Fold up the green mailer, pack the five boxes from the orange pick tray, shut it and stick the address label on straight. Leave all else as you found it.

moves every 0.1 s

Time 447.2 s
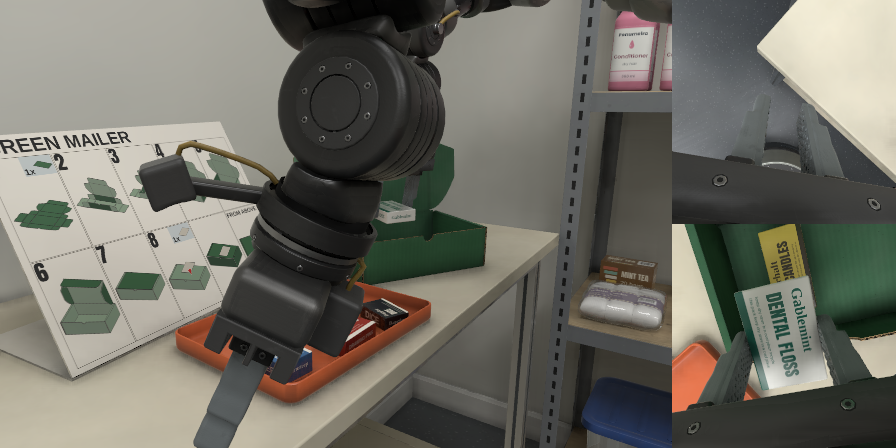C514 R523548474490596525592500540053e568450492 L479551324458591504511500599024e482455277

R540507551499499500500
R533506543
R526505533500499500500
R514503518
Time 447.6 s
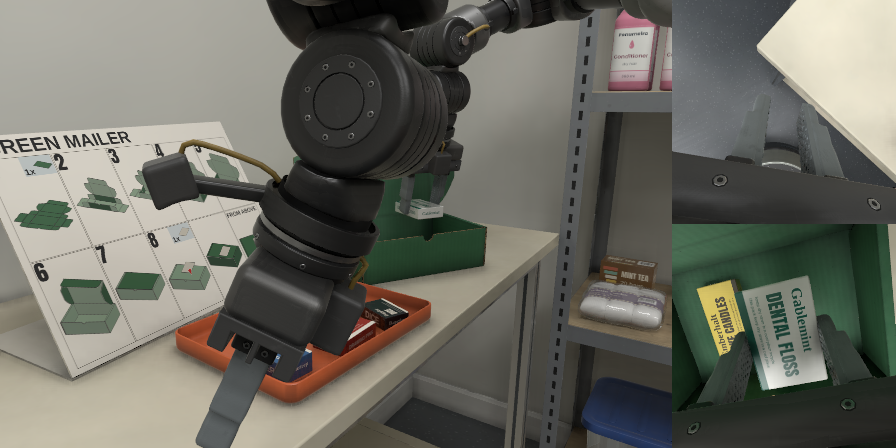C514 R538551492489597523591500541053e591455502 L479551324458591504511500599024e482455277

R504500506
R499499500
hold
R500502500
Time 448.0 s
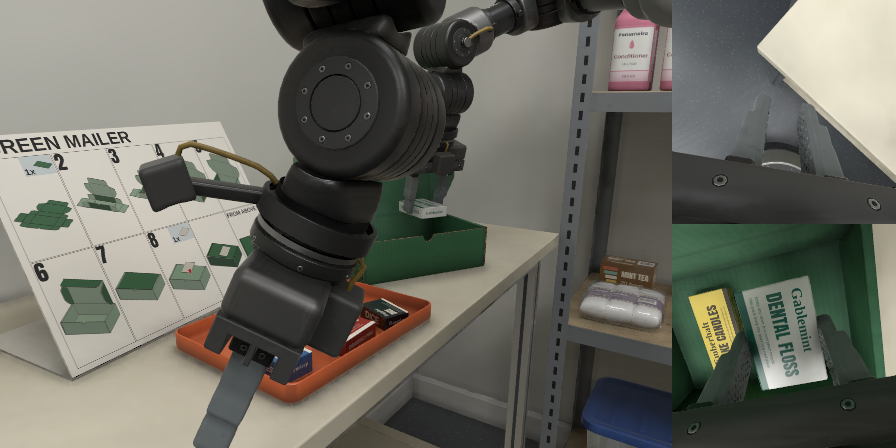C514 R539551494489597523591500541053e593455503 L479551324458591504511500599024e482455278

R501514500e496512500
R501528500e496521501
R500537500e495528501
R500537500
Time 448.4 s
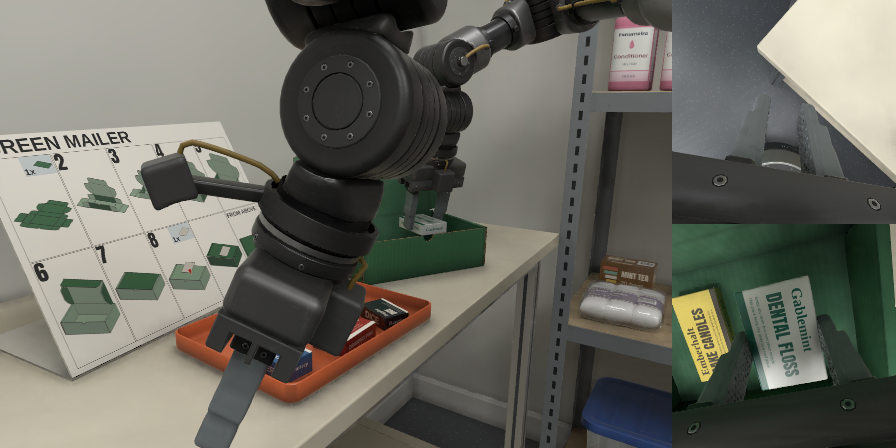C514 R539561494490597523591500541053e592463503 L479551324458591504511500599024e482455278

R500532500
R500523500
R501515499
R501510499
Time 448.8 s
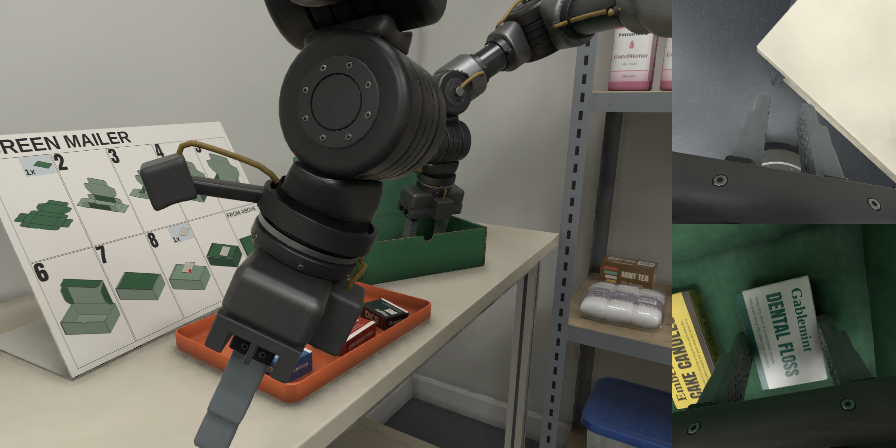C514 R539571494490597523591500541053e590469503 L479551324458591504511500599024e482455278

R500506500
R500503500500500500514
R500501500500500500511
hold
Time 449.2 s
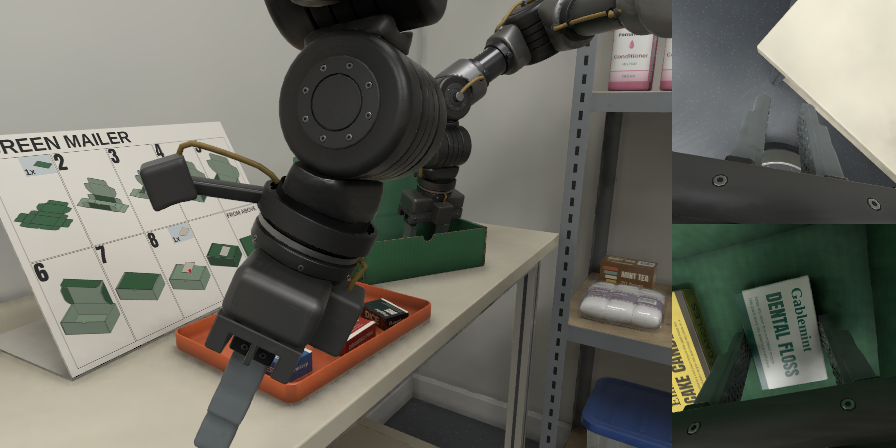C514 R539573494489597523591500541064e589470502 L479551324458591504511500599024e482455278

hold
hold
hold
R500484500
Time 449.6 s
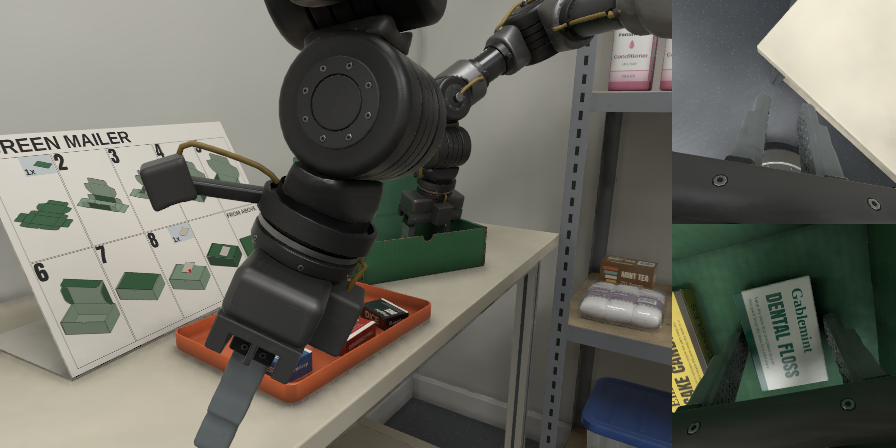C514 R539573494490597523591500541065e589470502 L479551324458591504511500599024e482455278

R500468499
R498454495500499500500
R495451488500496499503
R488458474499490497500e486475495
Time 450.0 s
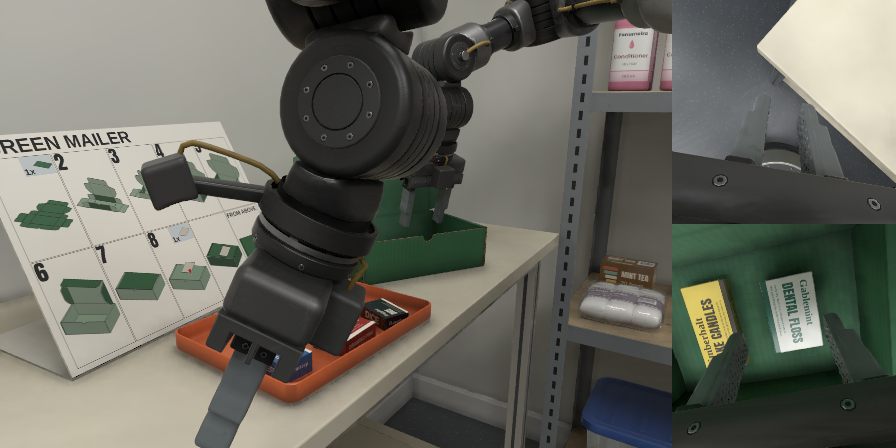C514 R537554491489597522589500545065e592462503 L479551324458591504511500599024e482455278

R482472459498484496500
R477482446498479495495
R474489440498476495500
R474493438498475496500
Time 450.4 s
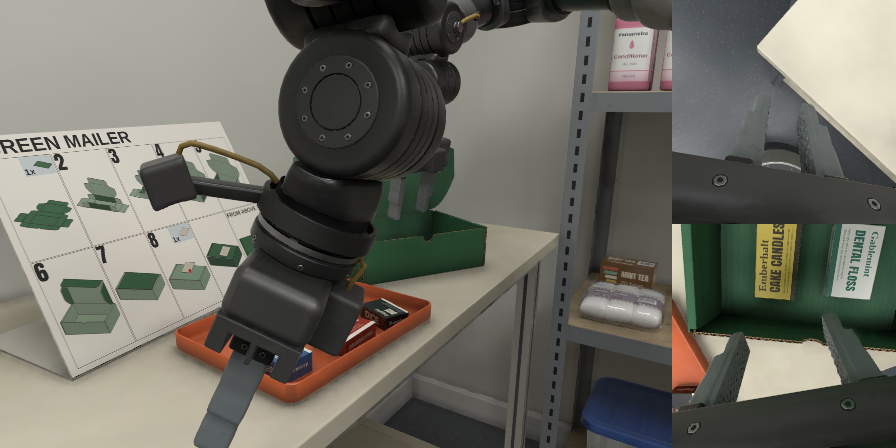C514 R527548468489598516571497570062e576456497 L479551324458591504511500599024e482455277

R474494439497474497500e453491474
R475498440497469497500e456494472
R476503442496464497500e463500475
R477510444496458498500e468508477
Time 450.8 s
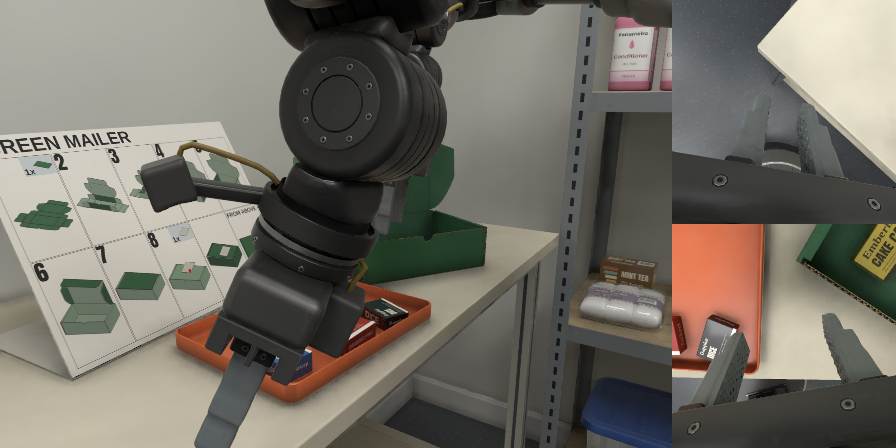C514 R517548443488599506531498595062e558454486 L479551324458591504511500599024e482455278

R477513446496453500500e471510477
R478516447496451502500e474513478
R478516449495451503500e477514479
R478516448495451505500
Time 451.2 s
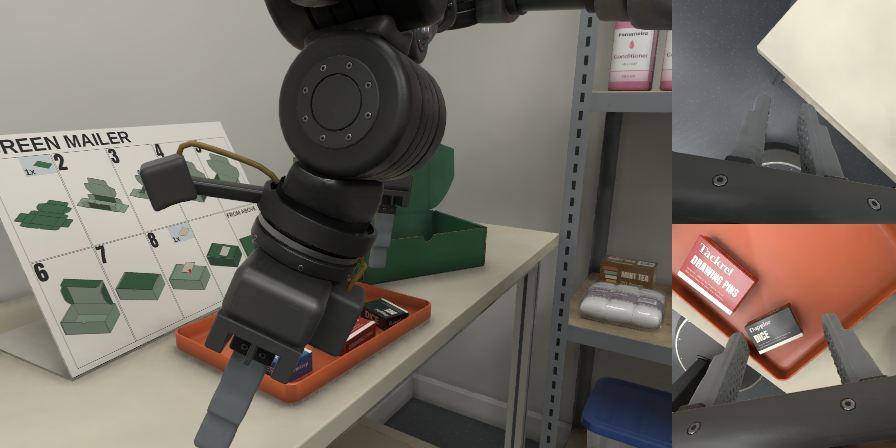C514 R507554421487599491461503592062e545459476 L479551324458591504511500599024e482455278

R479515450496452507500
R482513458497460508500
R486510468497469507500
R492505483498483504500
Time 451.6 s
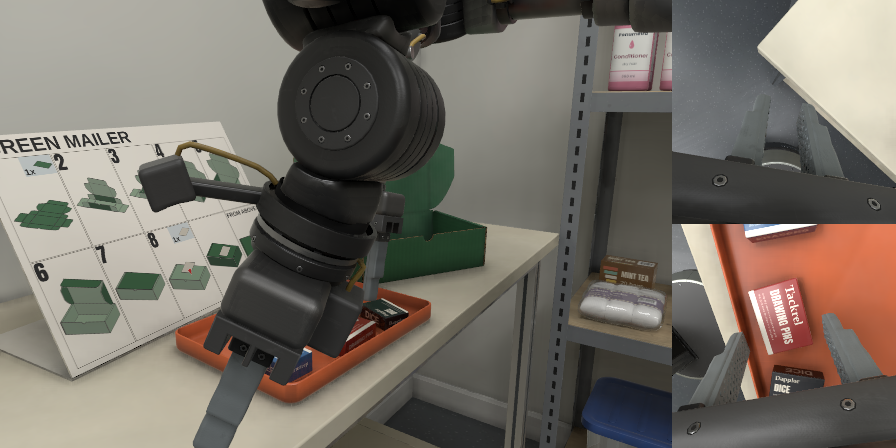C514 R500559405486597480420501559062e538464468 L479551324458591504511500599024e482455278

hold
hold
hold
R501511500
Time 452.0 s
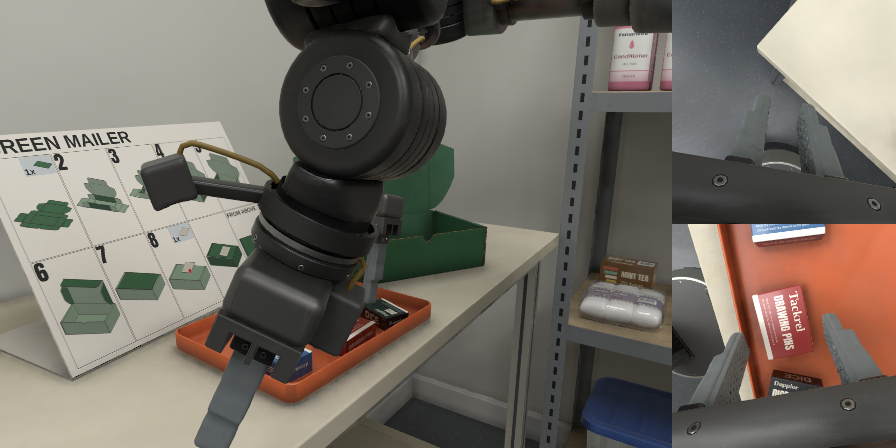C514 R500559405485597479419500558062e537465467 L479551324458591504511500599024e482455278

R501523500
R501527501
R500523501
R501518500
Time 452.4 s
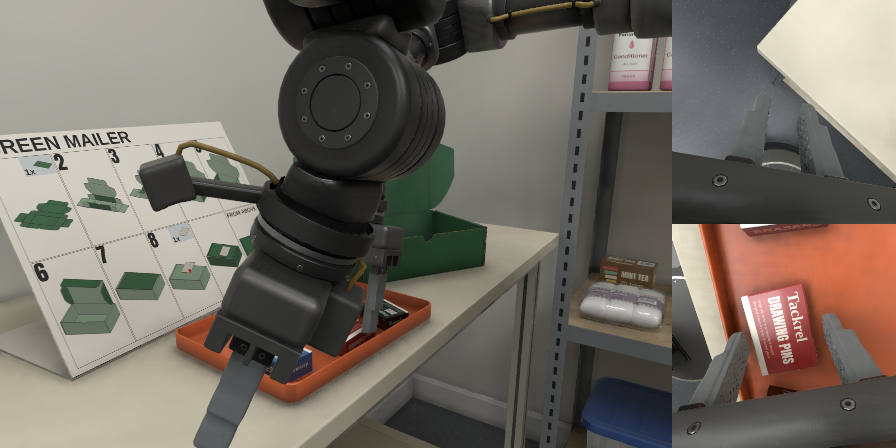C514 R500570405486597479419501558062e537472466 L479551324458591504511500599024e482455278

R500512499
R500507499e498501497
R500504500e499498499
hold
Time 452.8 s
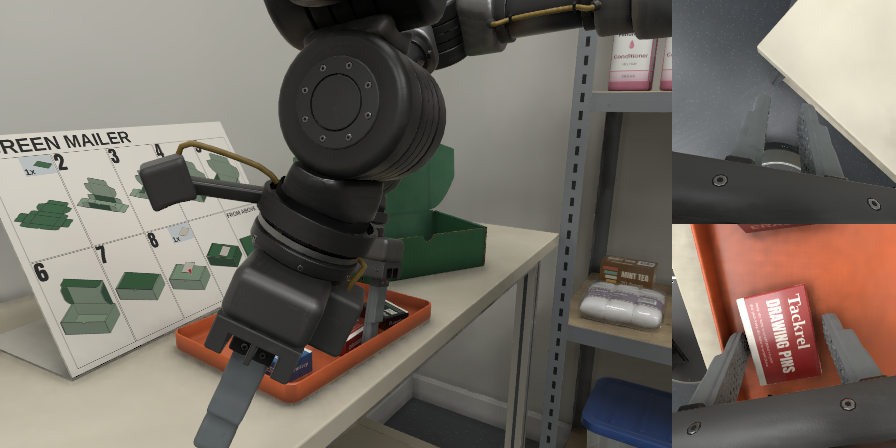C514 R500573405485597479419500558062e536474465 L479551324458591504511500599024e482455278

hold
R500499500500500500479
hold
R500500500
hold
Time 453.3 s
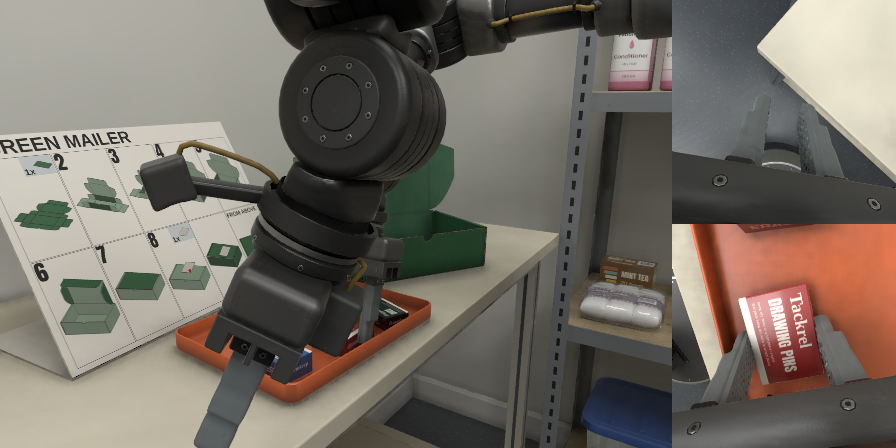C514 R500573405485597479419500558050e537474465 L479551324458591504511500599024e482455278

hold
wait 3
R501489501
R502478504501503500500
R504469513501510498500
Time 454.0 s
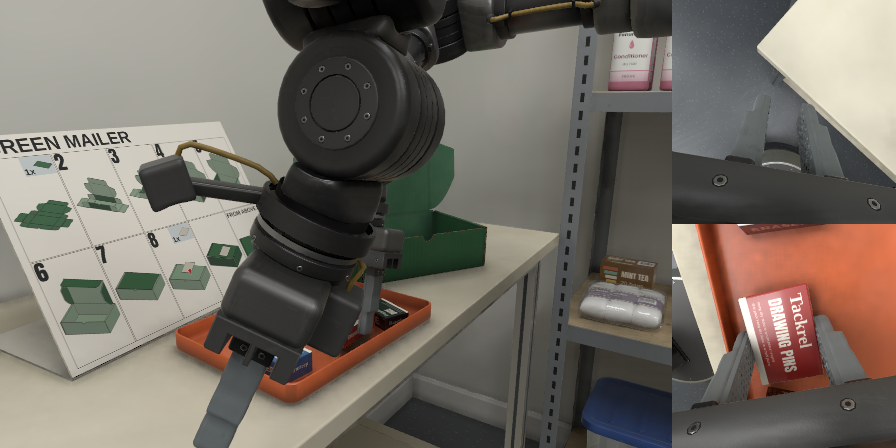C514 R500568406485597480420500559050e537471467 L479551324458591504511500599024e482455278

R508467526502519496500
R512468542504531494500
R516471554505540493500
R518474560506544494500
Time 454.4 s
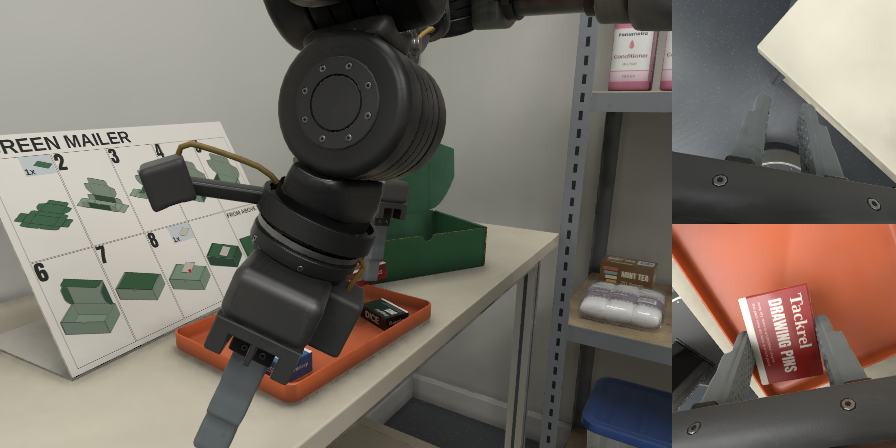C514 R504557418485598488444502583050e544461475 L479551324458591504511500599024e482455277

R518476561506546496500e525477522
R517478563506548498500
R516483564505548499500
R513493565504548502500
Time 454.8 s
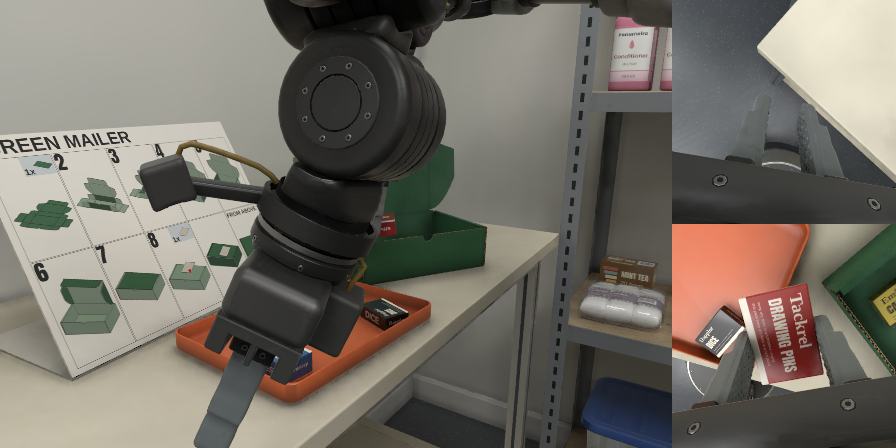C514 R513546447488599506515496599050e556453485 L479551324458591504511500599024e482455277

R511502566504549504500
R510509565504549506500e527507519
R509511563503547507500e526508517
R508510552502539507500e523508514
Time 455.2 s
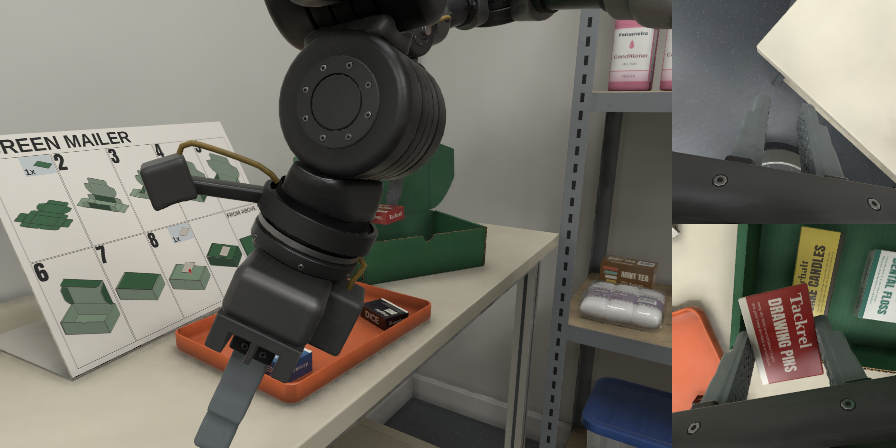C514 R517549474489598518575496565050e568456493 L479551324458591504511500599024e482455277

R506507541502531506500
R504504523502518504500
R501501508
hold
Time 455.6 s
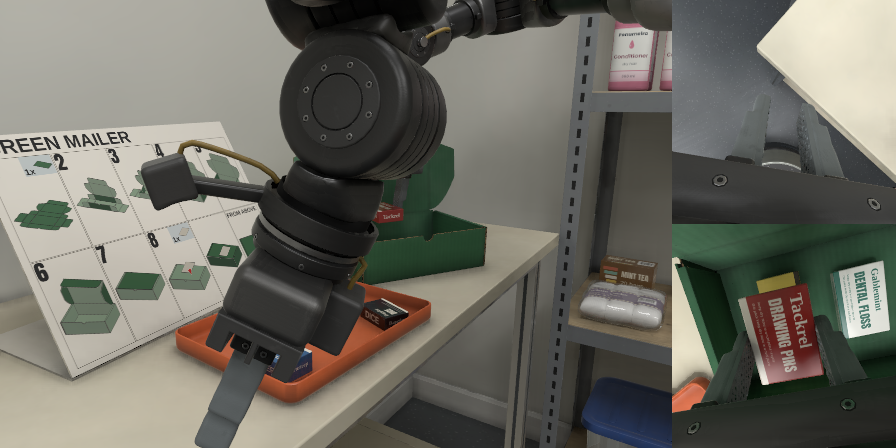C514 R519551485489597523591500540050e573458496 L479551324458591504511500599024e482455277

hold
hold
R500512500
R500523500
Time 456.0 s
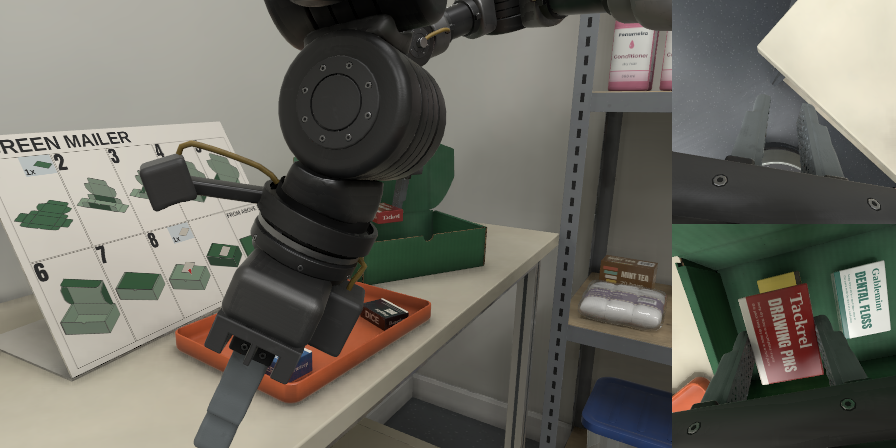C514 R519552485490597523591500541050e573459496 L479551324458591504511500599024e482455277

R499530500
R499529499
R500524499
R500517499
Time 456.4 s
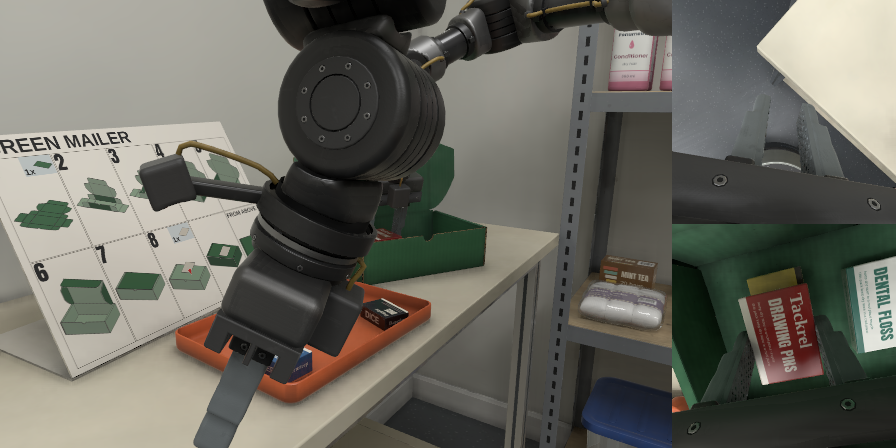C514 R519564485490597523591500541050e570466495 L479551324458591504511500599024e482455277

R501511500
R501508500
R500506500
R500504500500500500515
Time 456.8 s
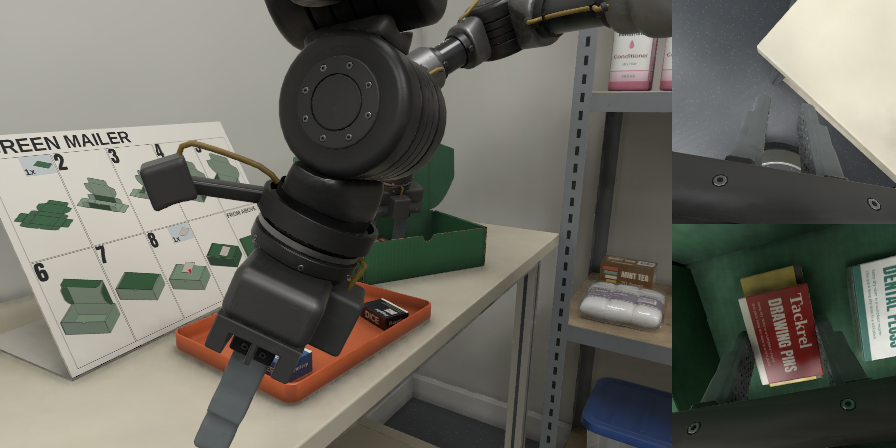C514 R519568485490597523591500541050e570469495 L479551324458591504511500599024e482455277

R500502500500500500510
hold
hold
hold
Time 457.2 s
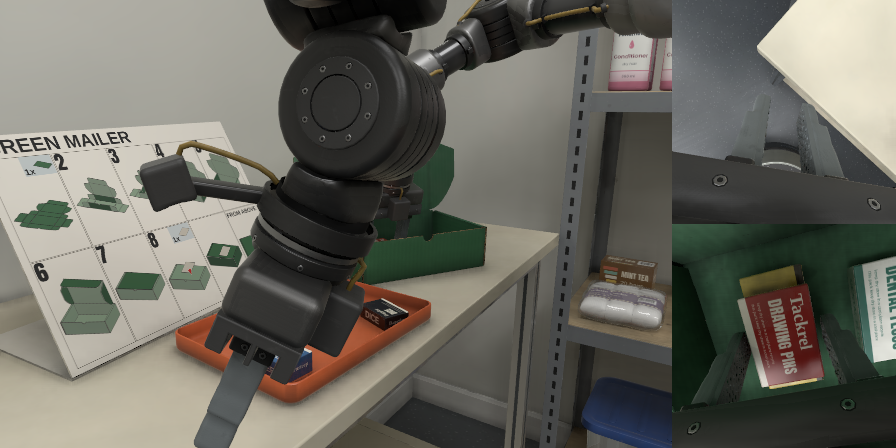C514 R519569485490597523591500541060e570469495 L479551324458591504511500599024e482455277

hold
hold
hold
R500484500e501488501
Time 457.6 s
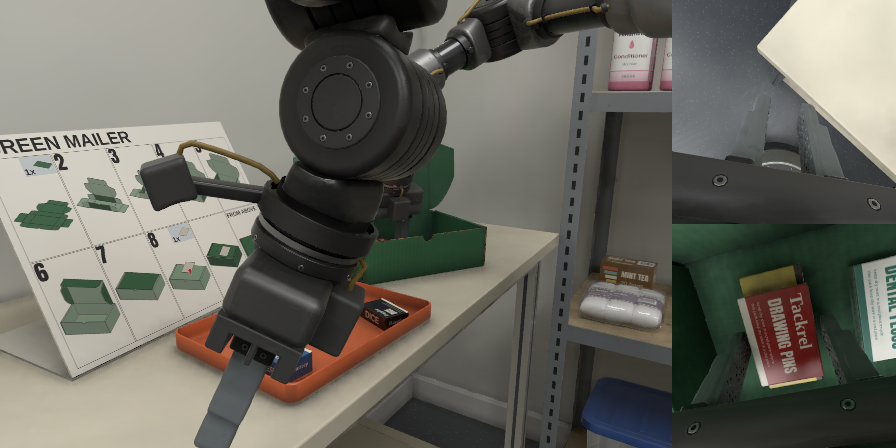C514 R519569485490597523591500541060e570469495 L479551324458591504511500599024e482455277

R499468498500500500503e505480502
R498458491500499500500e501476500
R495457481e495474496
R489463465500497500496e480473486
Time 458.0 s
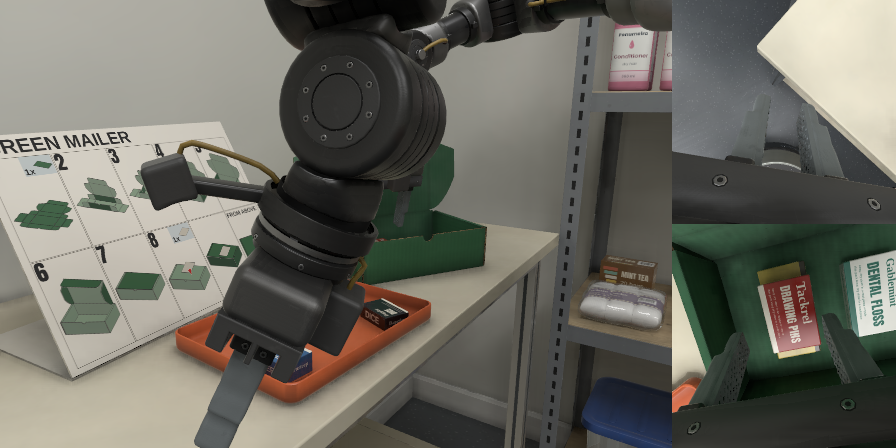C514 R518556483489597523591500542063e570460495 L479551324458591504511500599024e482455278

R485472451500496499500e467470476
R482479443500496499500e458473467
R481482440500496500500e457473461
R482486439500495500500e458479458
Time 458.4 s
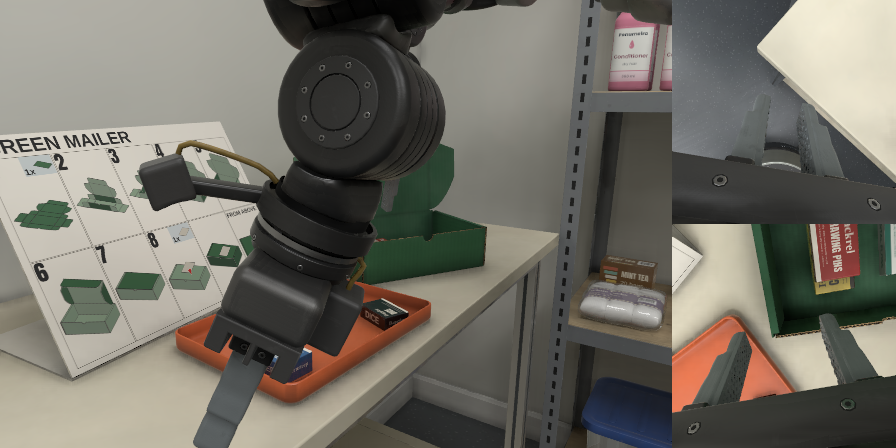C514 R510544459487597523588500547059e555448483 L479551324458591504511500599024e482455278

R482489439500494500500e460487456
R480497440500493500500e462497456
R478507441500493499500e463505454
R476515441499492499500e465512452
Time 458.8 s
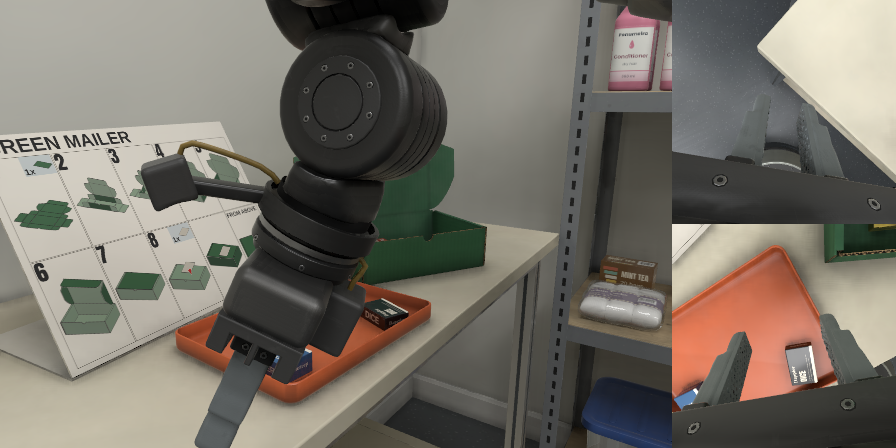C514 R503542437486596522584500554059e538446464 L479551324458591504511500599024e482455278

R476519441499491500500e469516453
R477520442499490500500e473517452
R477520443500490501500
R476521442500491501500
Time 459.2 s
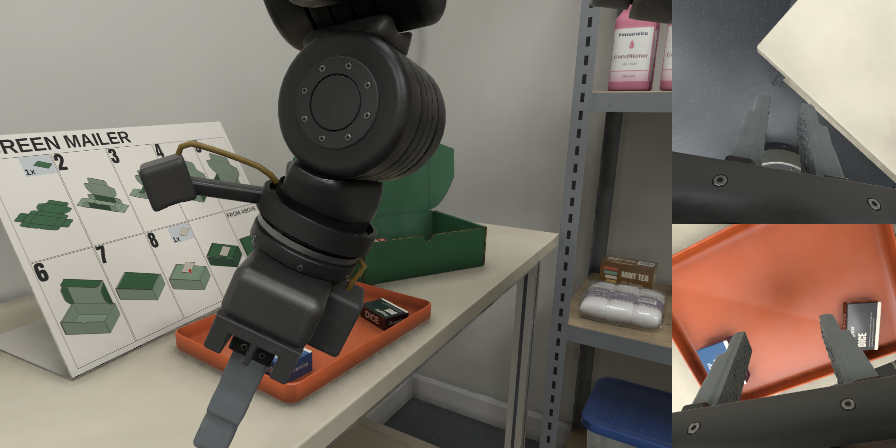C514 R492550413484597519576500564059e525453443 L479551324458591504511500599024e482455278

R477520445500491500500
R480517453500492500500
R485513464500494501500
R492507481
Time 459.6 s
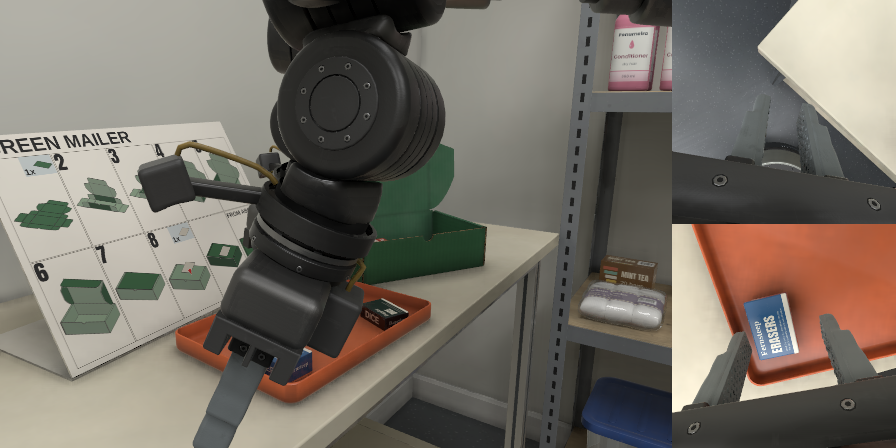C514 R483558390482597518568499574059e520460424 L479551324458591504511500599024e482455278

R497501495499499501500
hold
hold
hold
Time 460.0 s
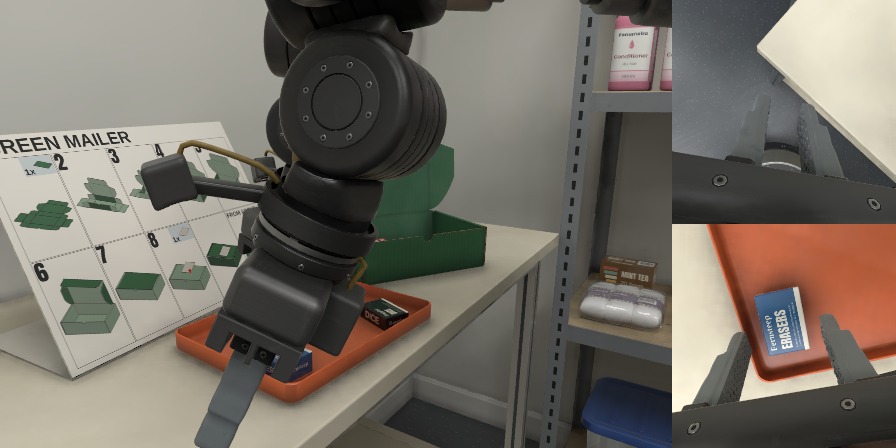C514 R482558388481597517567500574059e520461423 L479551324458591504511500599024e482455278

hold
R500512499
R499523500
R499528500e498517493
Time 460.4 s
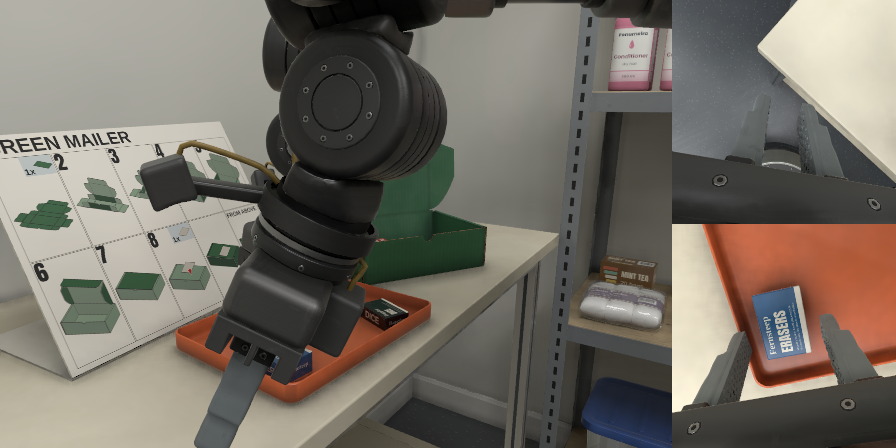C514 R482563388481597517567500574059e519465422 L479551324458591504511500599024e482455277

R499526500
R500519500
R501513500
R500507500
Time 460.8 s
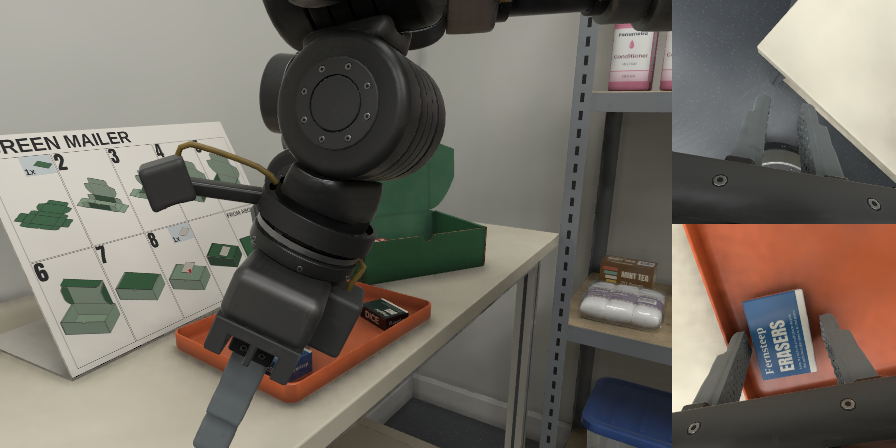C514 R481571388481597517567500574059e519470420 L479551324458591504511500599024e482455278

R500504500
hold
hold
R501500500500500500478
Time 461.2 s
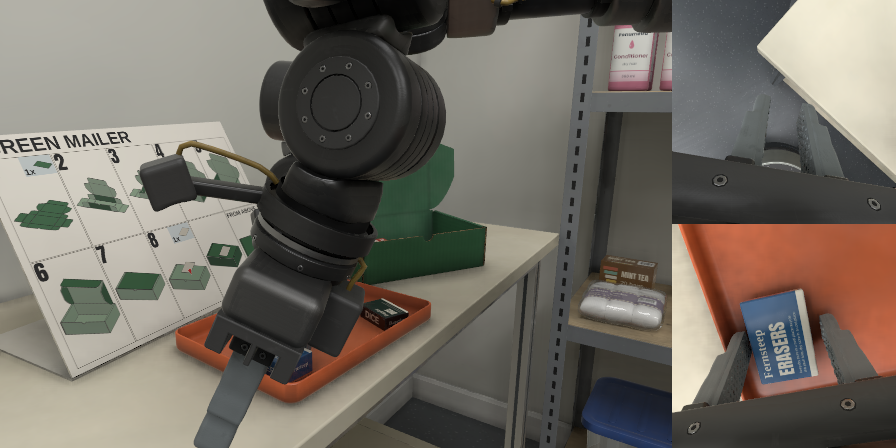C514 R481573388481597517567500574059e519471420 L479551324458591504511500599024e482455278

hold
hold
hold
hold
hold
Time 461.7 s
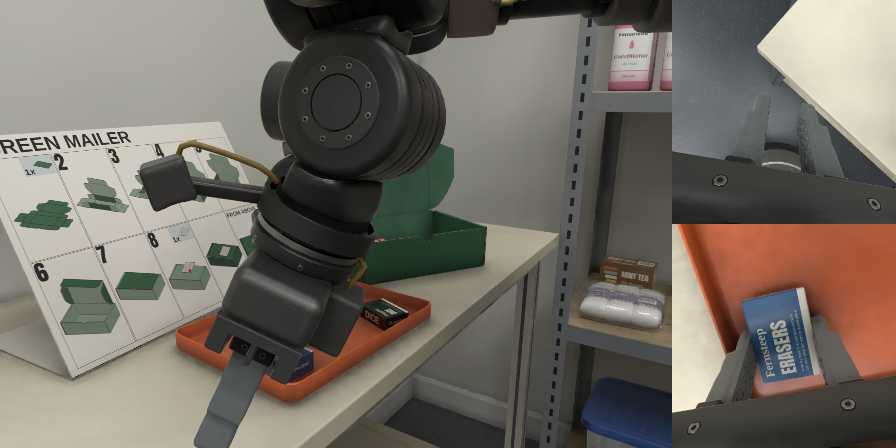C514 R482573388481597517567500574045e519471420 L479551324458591504511500599024e482455278

R500489501
R501478503500500500490
R506471511500501500500
R513471523
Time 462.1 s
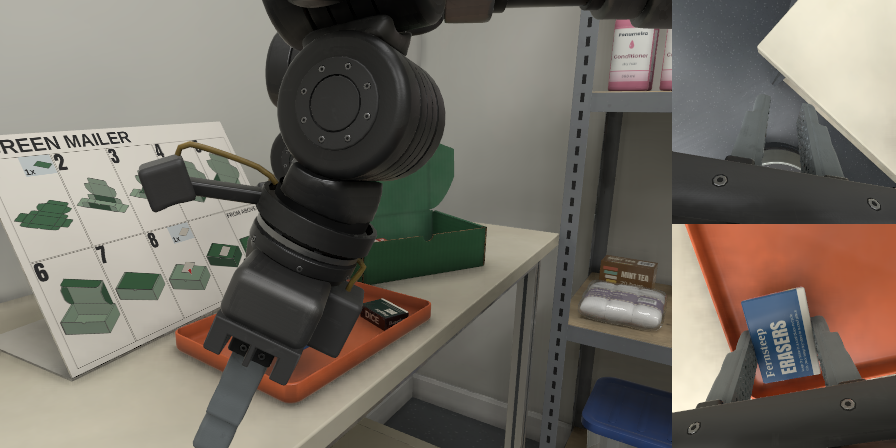C514 R483564391481597517568500574045e520465423 L479551324458591504511500599024e482455278

R520475537500502500500
R525480549500503499500
R527482554500504499500e517480552
R529483555500504499500e521481552
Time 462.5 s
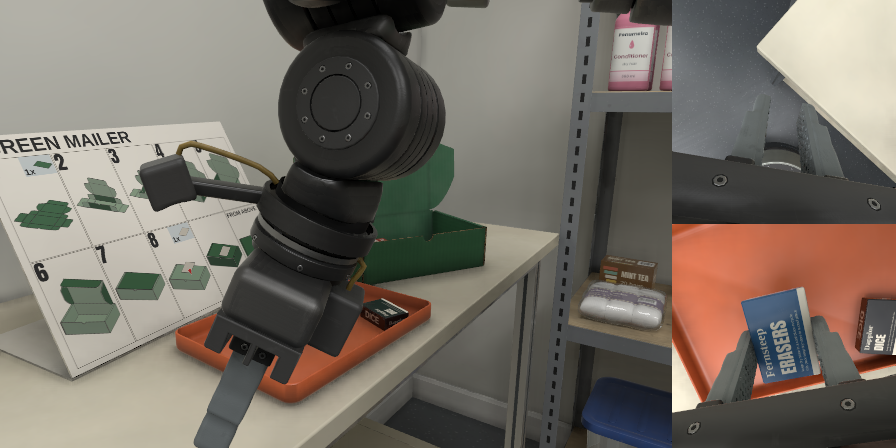C514 R492556408482597518570500571045e525457443 L479551324458591504511500599024e482455277

R530484556500504499500e526483554
R530484557500504500500e531483554
R529485556500504500500
R530487556500505499500
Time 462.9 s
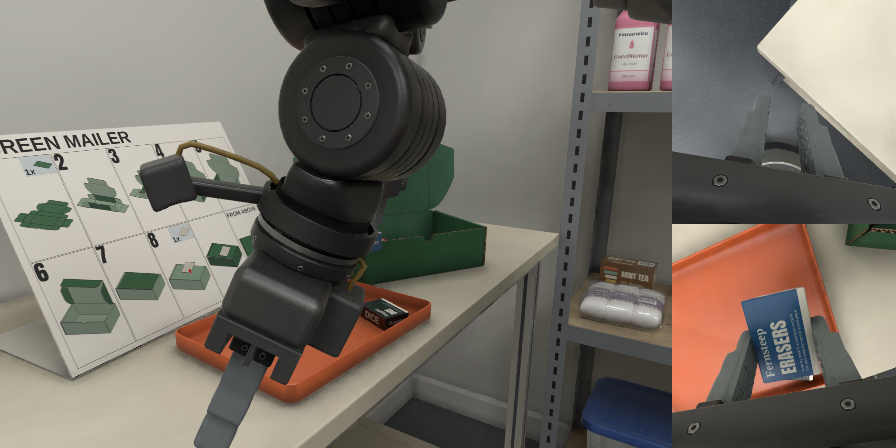C514 R506549434483597518574501567045e538450465 L479551324458591504511500599024e482455277

R530492557500506499500
R530497556500507499500
R530501557501508500500e545502542
R530503558501509500500e547503538
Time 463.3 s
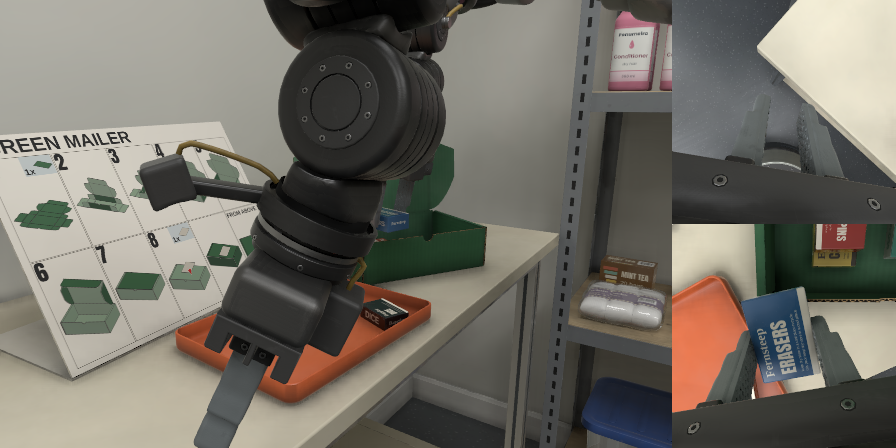C514 R517548455485597520580500560045e556449484 L479551324458591504511500599024e482455277

R530504558500509500500e551504535
R531505557500509500500
R530504555501509500500
R530504555501509500500
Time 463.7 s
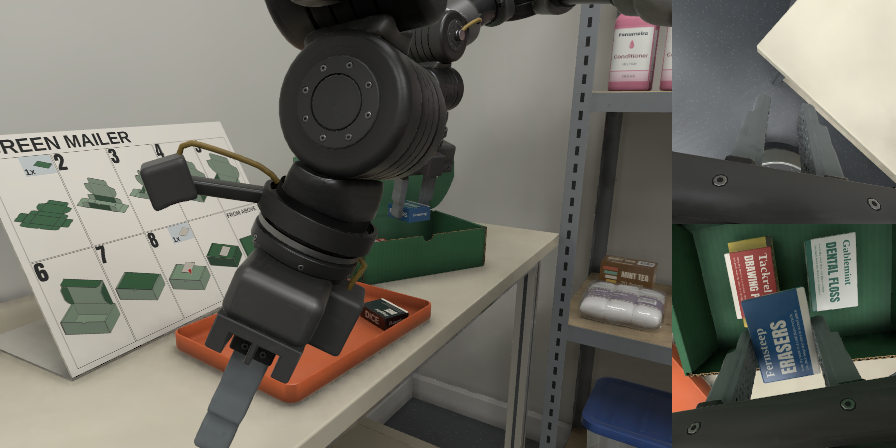C514 R532550482488597522588500547045e578452498 L479551324458591504511500599024e482455277

R525504547501508500500
R518502535501506500500e534513512
R510501519e518510506
R504500507e507503502
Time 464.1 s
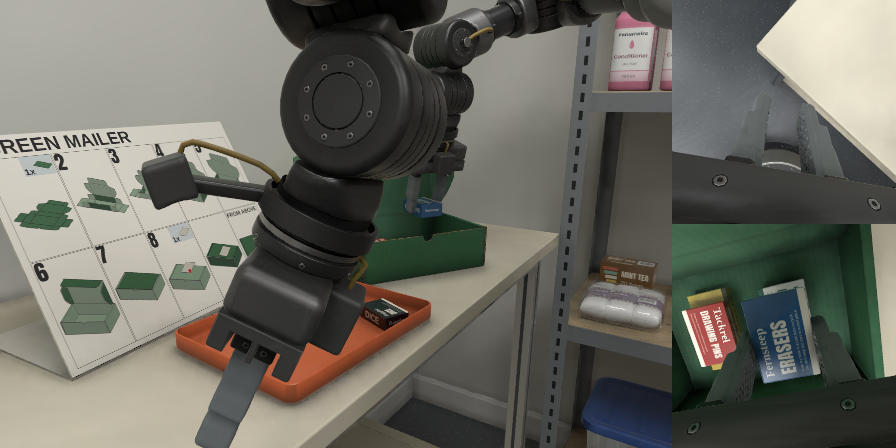C514 R539551494490597523591500541045e593457503 L479551324458591504511500599024e482455277

hold
hold
hold
hold
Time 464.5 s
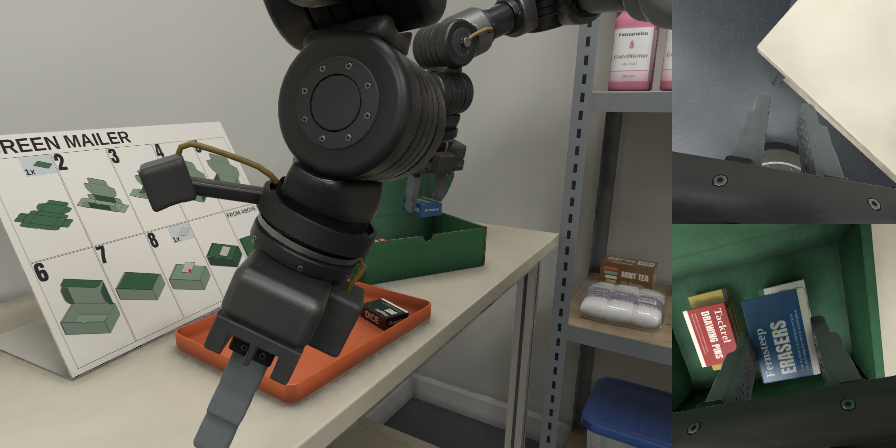C514 R539551494490597524591500541045e593457503 L479551324458591504511500599024e482455277

R501511500
R500523500
R500529500500501500500
R500528500e497521501
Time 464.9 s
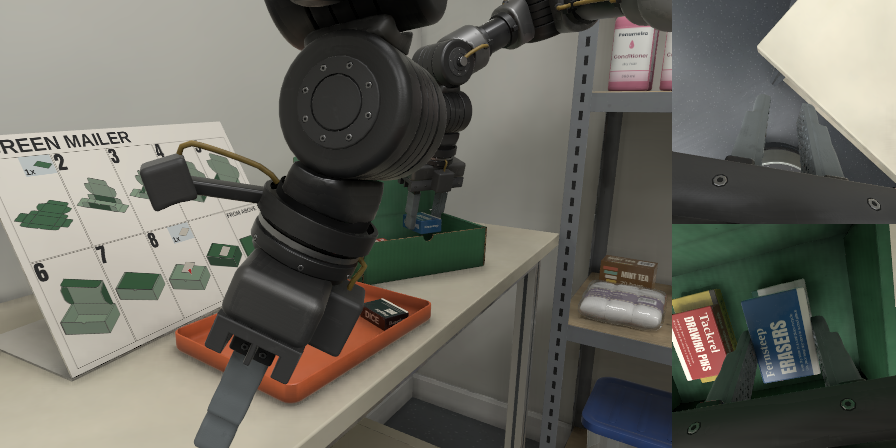C514 R539560494490597524591499540045e591460503 L479551324458591504511500599024e482455277

R500523499
R501517499
R500511500
R500508500
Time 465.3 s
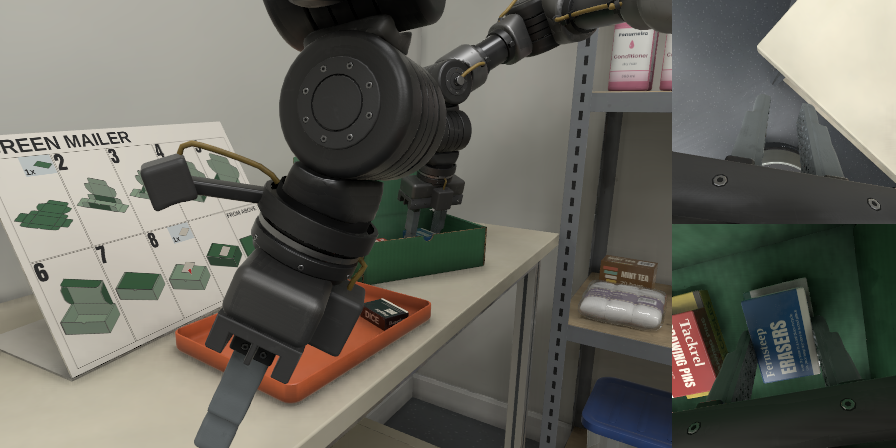C514 R539567494490597524591500540045e590466503 L479551324458591504511500599024e482455278

R500505499
R500504499500500500514
R500501500500500500510
R500501500
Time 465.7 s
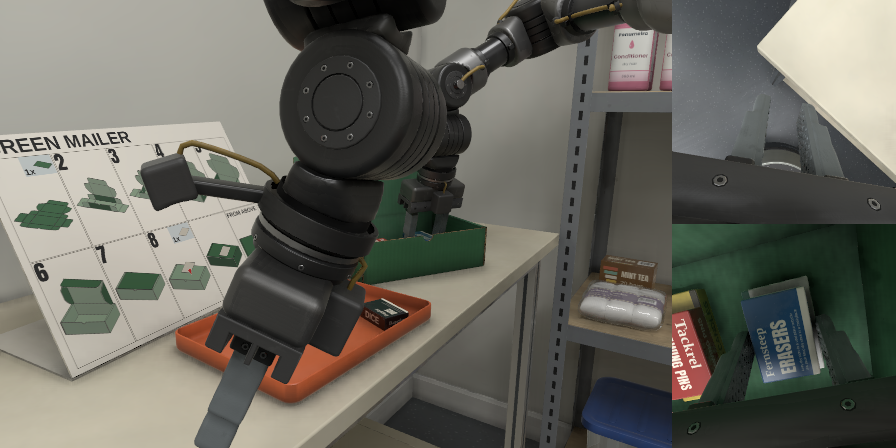C514 R539568494490597523591500541058e590467503 L479551324458591504511500599024e482455278

hold
hold
hold
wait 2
R500485500
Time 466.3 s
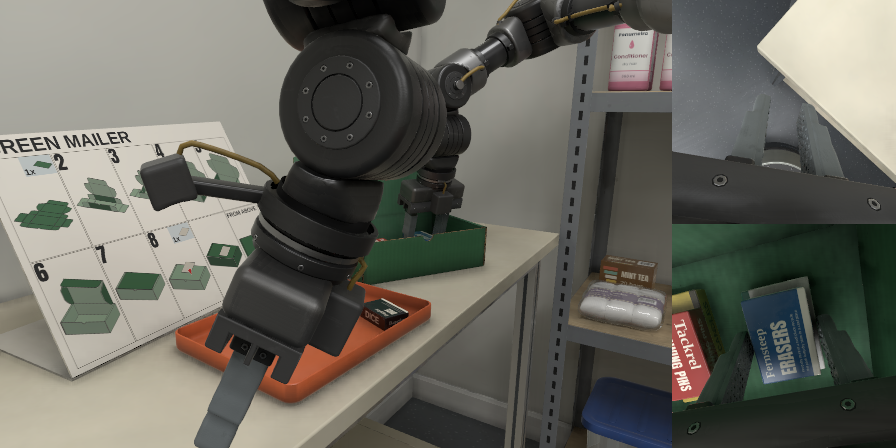C514 R539568494490597523591500541055e590467503 L479551324458591504511500599024e482455278

R500469499500500500504
R498460490
R496462479500499500500
R490472464500498500500
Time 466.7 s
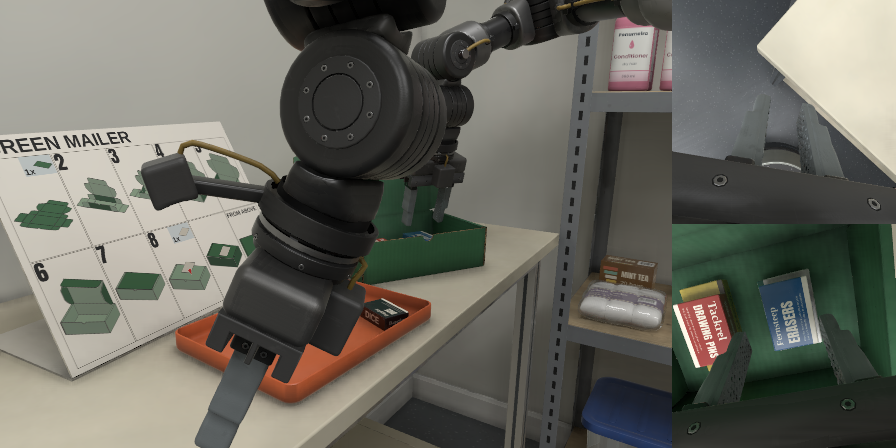C514 R538554490489597523591500541059e591461503 L479551324458591504511500599024e482455278

R486484450500498499500e457484485
R484493441500498499500e441479475
R483496438500498499500e438481469
R483499437500497500500e437487462
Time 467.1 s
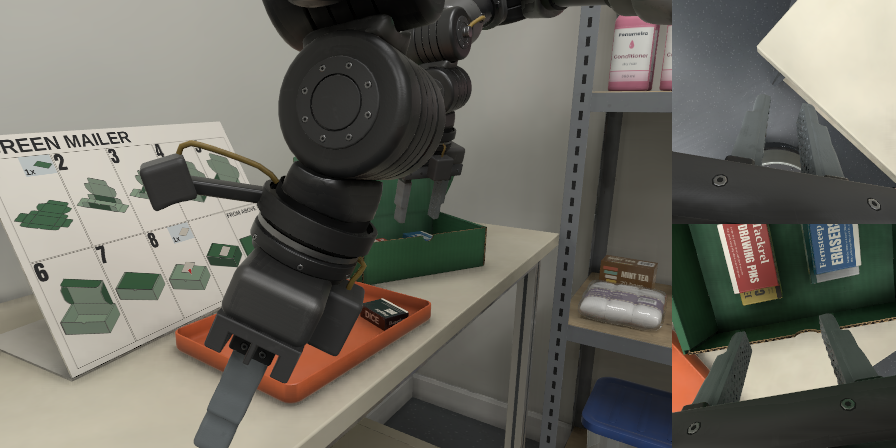C514 R532550471489597523590500543059e570454494 L479551324458591504511500599024e482455278

R483502437500497500500e437487455
R481508440499497500500e441494450
R478514441499496499500
R478517443499496499500
